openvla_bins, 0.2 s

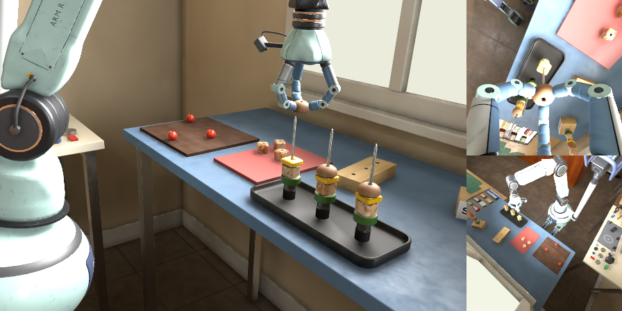R 131 -91 835, -3 94 35, 82 -17 55, 30, tips 0 -24 132, 20 11 132, -20 10 132. Base. Camera 405, 3 -94 -35

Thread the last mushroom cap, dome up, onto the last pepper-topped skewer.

124 134 132 128 128 128 27 128 128 128 128 128 128 128 128 128 128 128 128
